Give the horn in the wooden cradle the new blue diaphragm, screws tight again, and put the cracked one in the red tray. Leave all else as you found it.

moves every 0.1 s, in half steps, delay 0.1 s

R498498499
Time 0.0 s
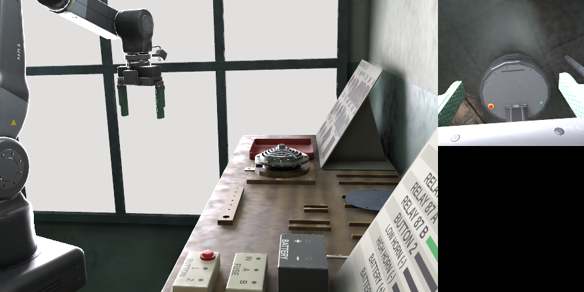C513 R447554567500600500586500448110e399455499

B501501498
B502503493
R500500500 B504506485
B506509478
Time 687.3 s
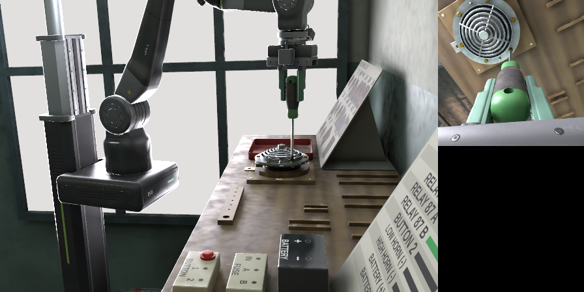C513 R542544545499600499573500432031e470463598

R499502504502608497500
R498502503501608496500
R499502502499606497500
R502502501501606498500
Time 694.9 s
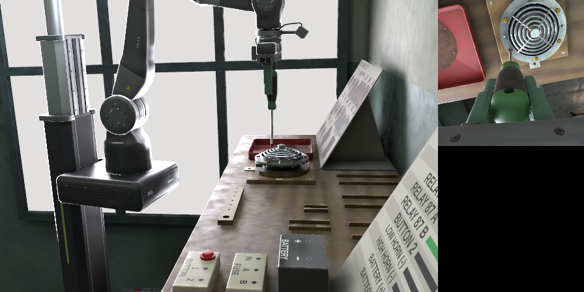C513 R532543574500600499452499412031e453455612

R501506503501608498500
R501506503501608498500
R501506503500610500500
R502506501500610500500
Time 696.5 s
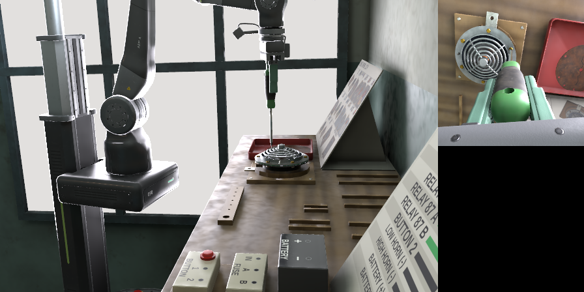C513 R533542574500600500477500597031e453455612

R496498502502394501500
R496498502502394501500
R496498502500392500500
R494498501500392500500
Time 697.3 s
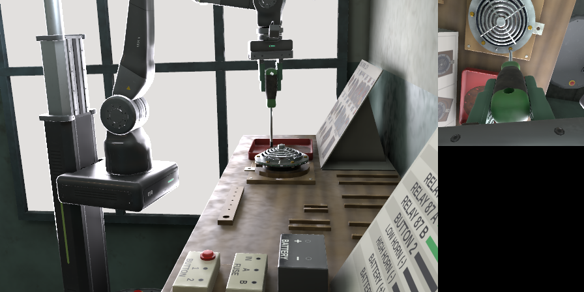C513 R532541574500600500405500469031e452455612

R497498501500392500500
R498500499500392500500
R498500499500392500500
R497498498500392500500
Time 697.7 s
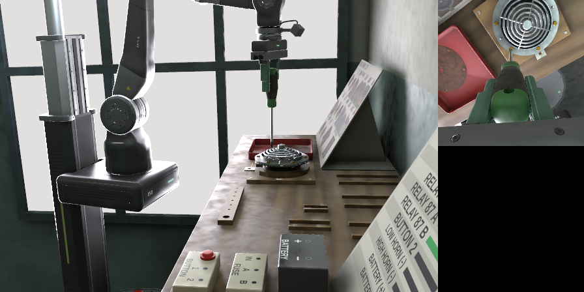C513 R532541574500600500458500409031e452455612

R498498499500392500500
R499498497500392500500
R499500497498394499500
R501500498498394499500
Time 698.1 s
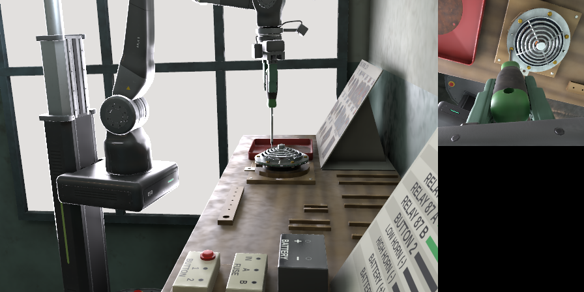C513 R532541574500600500539500408031e452455612

R500498500500392500500
R500498500500392500500
R500498500500392500500
R500498500500392500500
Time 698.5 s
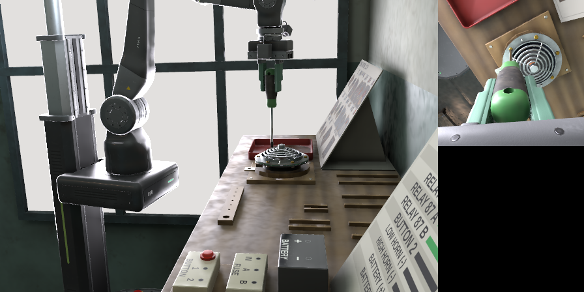C513 R532541574500600500594500466031e453455612

R502498501500392500500
R502498501500392500500
R501498503500394500500
R501498503500394500500
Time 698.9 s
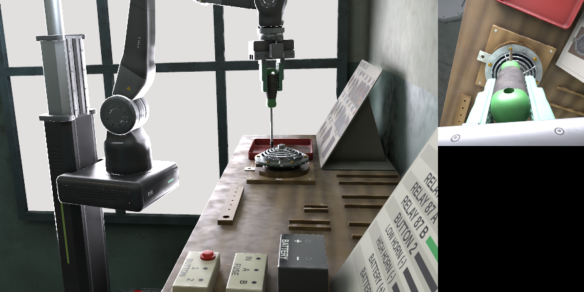C513 R533541573500600500589500546031e453455612

R501500503500400500500
R499508502500438500500
R497516501501486498500
R498512499501542498500
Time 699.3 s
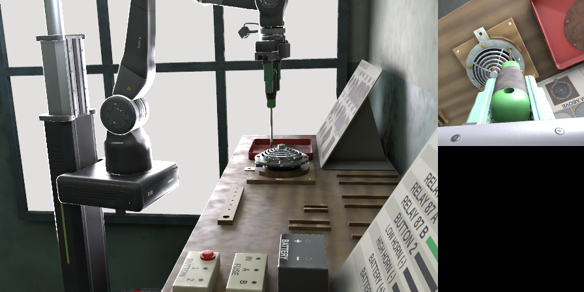C513 R533543574500600500549500587031e454455612

R497506498500588500500
R498506499500606500500
R498506499500608500500
R496506499500610500500
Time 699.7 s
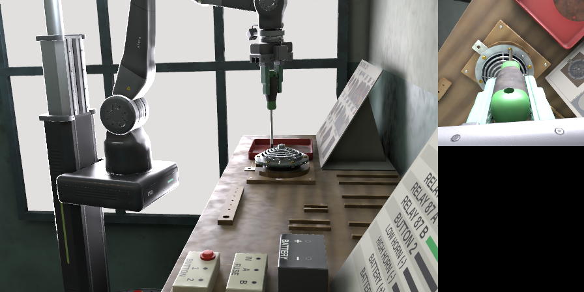C513 R533543573500600500591500541031e454455611

R496506499500610500500
R497506501500610500500
R496506502500602500500
R498506503500564500500
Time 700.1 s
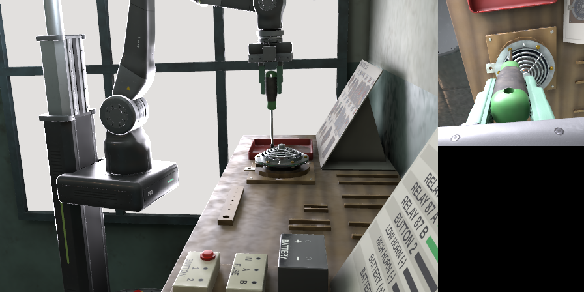C513 R532543573501600500592499461031e453455612

R499506502
hold
hold
R499506502500548500500
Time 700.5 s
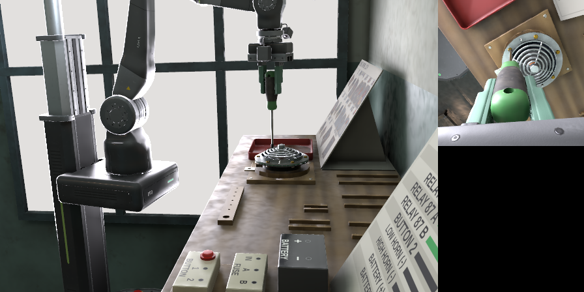C513 R532543573501600499584499445031e453455612

R498506503500594500500
R498506503501608498500
R498506503501610498500
R498506503503610499500
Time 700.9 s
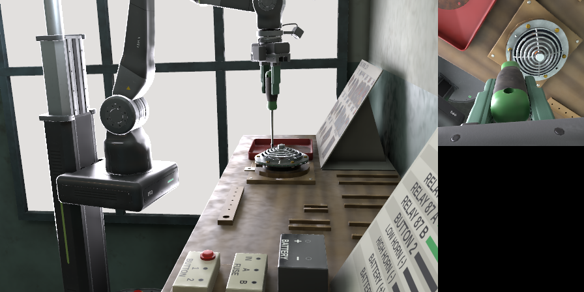C513 R532543574500600499533499406031e453455612

R499506504503608499500
R499506504501610498500
R499506504501610498500
R499506504501610498500
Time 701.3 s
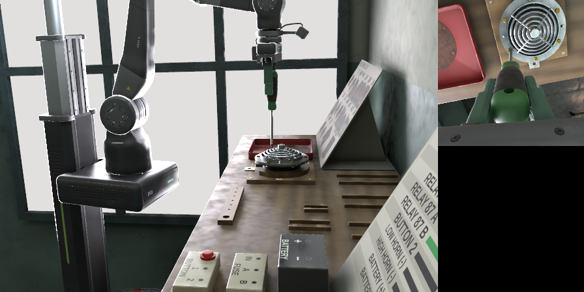C513 R532543574500600499452499412031e453455612

R501506503501610498500
R502506501501610498500
R503506502501610498500
R503506502501610498500
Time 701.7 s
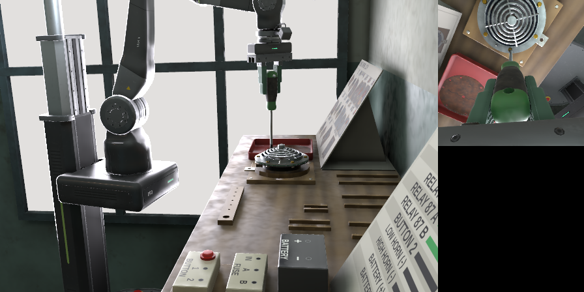C513 R532543575499600499403499476031e453455612

R503506499501610498500
R503506499501610498500
R503506499499608497500
R501506498498608499500
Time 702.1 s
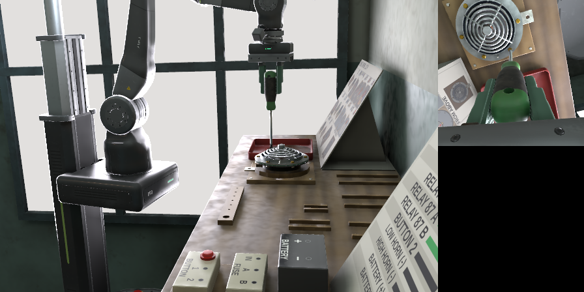C513 R533543574499600500416499555031e454455612

R501506498500610500500
R502506497500610500500
R499506497498602499500
R499506497498564499500
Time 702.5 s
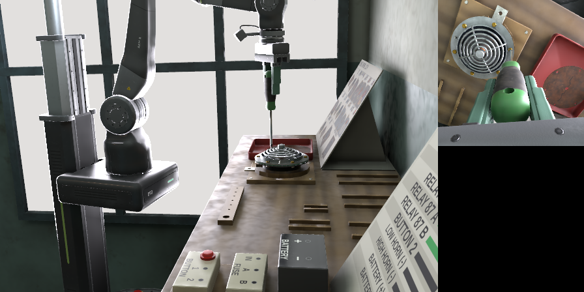C513 R533543574499600500483499598031e454455612

R499506497498524499500
hold
hold
R500498500
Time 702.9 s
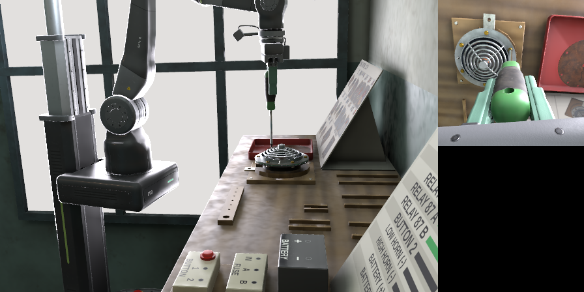C513 R533543574500600501502500600031e454455612

R500490500498494499500
R499488502500454500500
R498492503500414500500
R498496503500396500500
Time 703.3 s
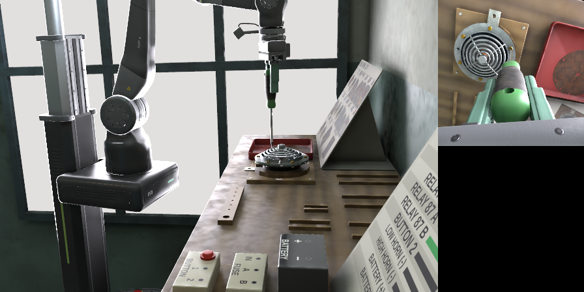C513 R533542574500600500468500595031e453455612

R496496502500392500500
R494496501500394500500
R494496501500394500500
R494496501500392500500
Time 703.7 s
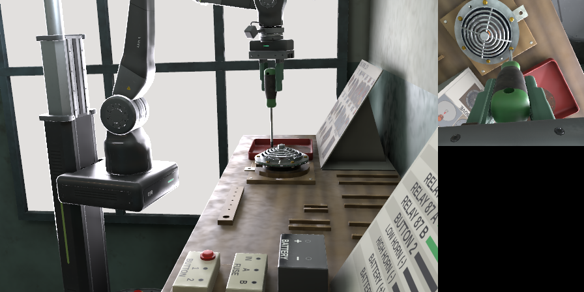C513 R533541574500600500409500541031e453455612

R494496501500392500500
R494496501500392500500
R494496501500392500500
R496498499499394502500
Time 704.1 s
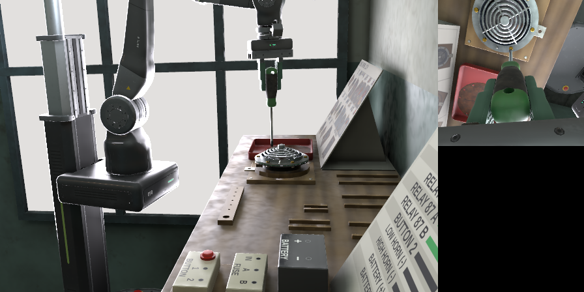C513 R532541575500600500409500460031e452455612

R497498498499394502500
R498496499500392500500
R497496498500392500500
R497496498500392500500
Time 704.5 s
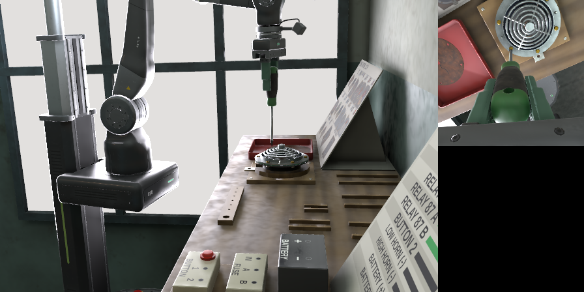C513 R532540574500600500468500405031e452455612

R499496497500392500500
R499498497500392500500
R499498497500394500500
R501496498500394500500
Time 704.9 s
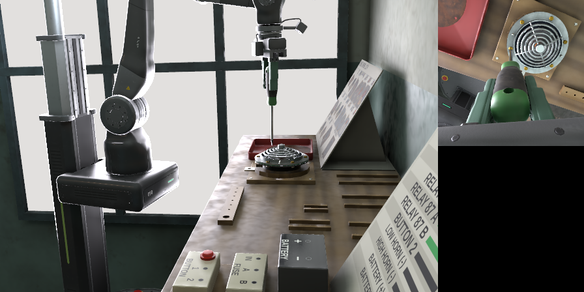C513 R532540574500600500548500412031e452455612

R501496498500392500500
R500498500498392499500
R502498501498392499500
R502496501500392500500
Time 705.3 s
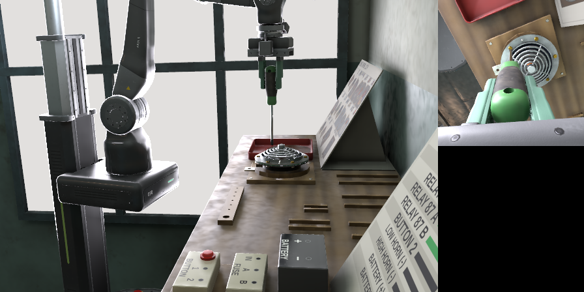C513 R532540573500600500597500476031e452455612

R501496503500392500500
R499498504500392500500
R498498503500392500500
R498496503500394500500
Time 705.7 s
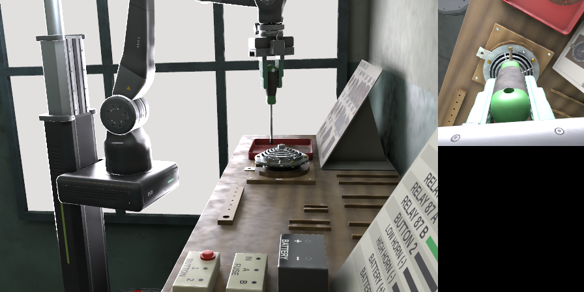C513 R533539574500600500583500556031e453455612

R495496504500402500500
R496498502500438500500
R497498501501478498500
hold
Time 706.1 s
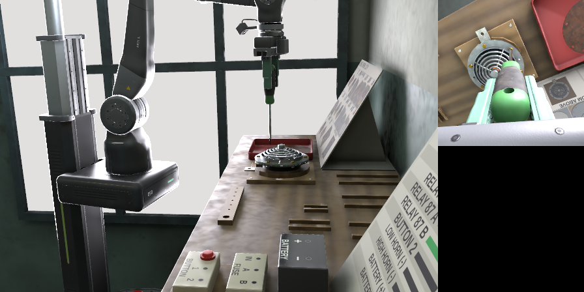C513 R532539574500600500548500588031e452455612

hold
R501510498
R503522495
R503522495
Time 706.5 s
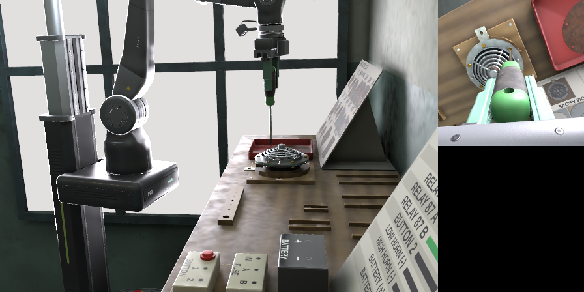C513 R533542573500600500548500588031e453455612

R499516497500508500500
R496508499500546500500
R496504499499586502500
R496506499499604502500
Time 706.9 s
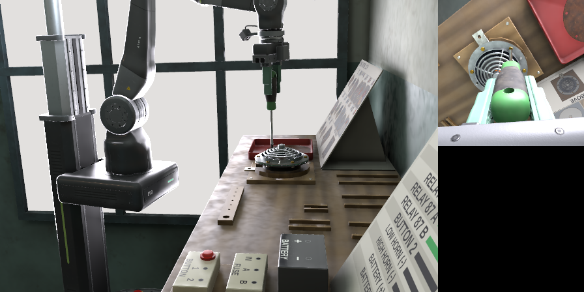C513 R533543573501600500575499566031e454455611

R493506500500608500500
R493506500500608500500
R494506501502608501500
R493506503502610501500
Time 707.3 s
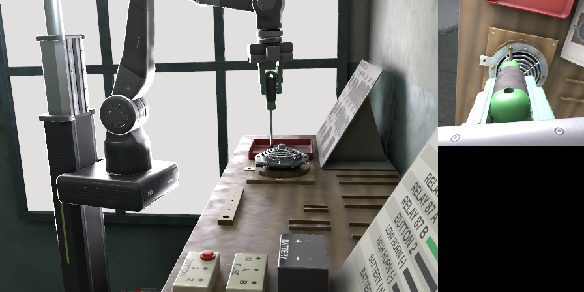C513 R532543573501600500600499491031e453455611

R493506503502610501500
R495506504502608501500
R495506504502608501500
R497506505500608500500
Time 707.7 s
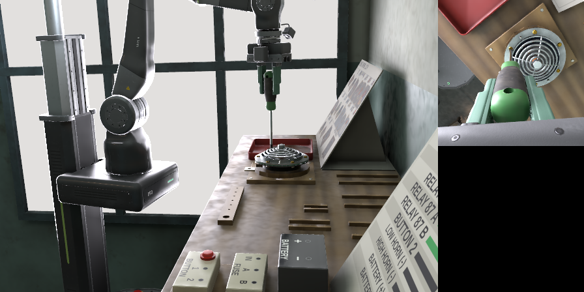C513 R531543573501600500560499420031e452455612

R497506505500610500500
R499506504502610501500
R499506504502608501500
R499506504500608500500
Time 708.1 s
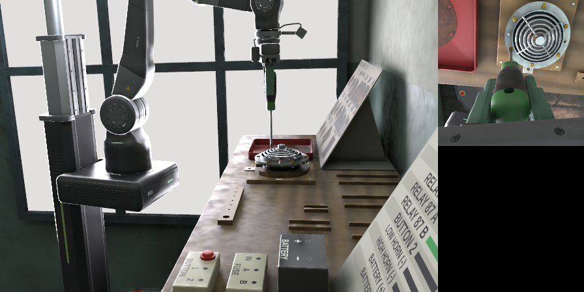C513 R531543574500600500482500402031e452455612

R499506504500610500500
R502506504500610500500
R503506502500608500500
R503506502500608500500
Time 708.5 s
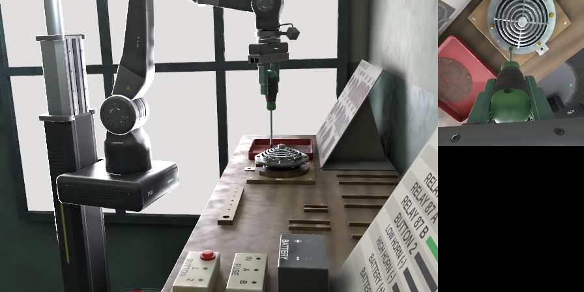C513 R532543575500600500415500447031e452455612

R502506501500610500500
R502506501500610500500
R503506499500608500500
R503506499500608500500
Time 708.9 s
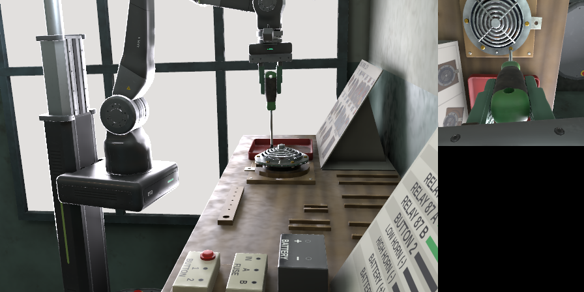C513 R533543575500600500404500527031e453455612

R501506498500608500500
R499506497500608500500
R499506497500610500500
R499506497500610500500
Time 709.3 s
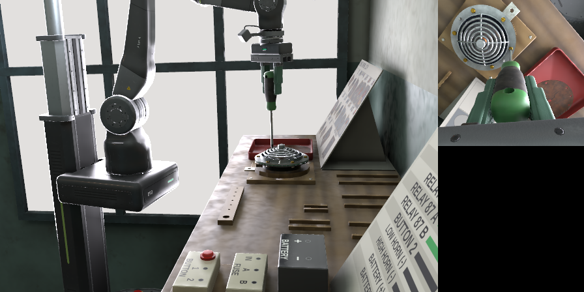C513 R533543574501600500455500589031e453455612

R498506496502602501500
R498498499502564501500
R496490502499514502500
R497488505499458502500
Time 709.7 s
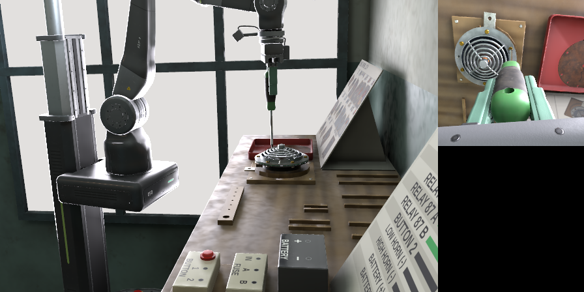C513 R533543574500600500499500600031e453455612

R497492505500414500500
R498496503500396500500
R496498502500394500500
R496498502500392500500
